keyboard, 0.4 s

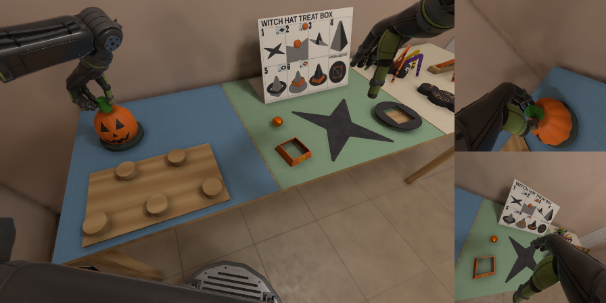R 288 219 375, 0 100 0, 15 0 99, 96, tips 15 -12 123, 21 106 124, 4 106 125, -13 107 122, -28 104 102. L -373 359 471, 0 100 0, 100 0 0, 25, tips 16 -27 125, 21 -68 126, 4 -66 125, -12 -63 122, -28 -65 109. Base. Camera 515, 0 79 62, 100 0 0

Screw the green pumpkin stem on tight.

L> a2 r1 e42 x17 thumb 0 -4 -1 index -1 4 -1 middle 1 3 -1 ring 0 3 0 little 0 3 0
